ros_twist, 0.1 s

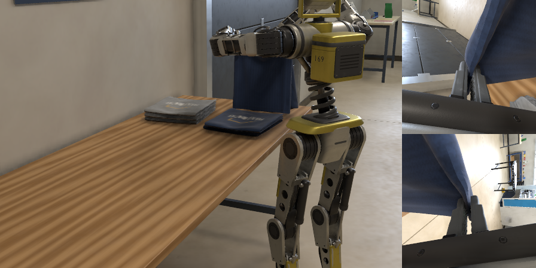R 498 -226 1124, 55 -70 -46, 27 -37 89, 8. L 681 -93 1123, 50 -74 -46, -27 37 -89, 7. Base. Camera -1417 1364 1457, 83 -48 -29, -51 -86 -1

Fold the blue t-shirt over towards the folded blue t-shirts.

right_twist: {linear: {x: -0.036, y: 0.062, z: -0.017}, angular: {x: 0.19, y: 0.13, z: 0.00}}
right_gripper: {position: 0.008}
left_twist: {linear: {x: -0.038, y: 0.063, z: -0.014}, angular: {x: 0.16, y: 0.11, z: 0.01}}
left_gripper: {position: 0.004}
cmd_vel: {linear: {x: 0.000, y: 0.000}, angular: {z: 0.00}}
